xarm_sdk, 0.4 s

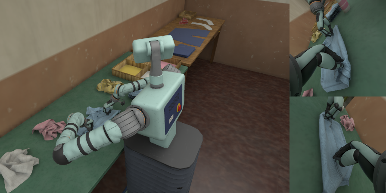R 436 -98 29, 0 0 -100, 73 68 0, 0, tips 11 41 101, 18 44 104, 3 44 104. L 439 91 31, 0 0 -100, -20 98 0, 0, tips 12 -32 105, 19 -42 106, 4 -37 103. Base. Camera -297 767 1016, 37 -71 -60, -88 -47 2
right.set_servo_cartesian([435.7, -97.8, 28.8, 179.8, -0.1, 133.0])
right.set_gripper_position(0)
right.move_thumb(11.5, 40.9, 101.3)
right.move_index(17.8, 44.3, 104.5)
right.move_middle(3.4, 43.6, 103.9)
left.set_servo_cartesian([438.8, 90.9, 30.9, 179.9, 0.1, -168.7])
left.set_gripper_position(0)
left.move_thumb(11.8, -32.3, 105.3)
left.move_index(19.1, -42.5, 105.7)
left.move_middle(4.5, -37.0, 102.8)
base.move(0.0, 0.0, 0.0)

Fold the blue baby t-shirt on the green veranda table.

right.set_servo_cartesian([436.9, -98.1, 25.5, 179.7, -0.2, 133.0])
right.move_thumb(14.9, 56.1, 95.2)
right.move_index(16.0, 29.9, 98.9)
right.move_middle(4.0, 36.0, 101.3)
left.set_servo_cartesian([440.9, 90.3, 27.9, 179.9, -0.1, -168.7])
left.move_thumb(17.1, -65.1, 88.6)
left.move_index(15.0, -20.3, 93.6)
left.move_middle(4.2, -31.5, 99.1)
base.move(0.0, 0.1, 0.0)
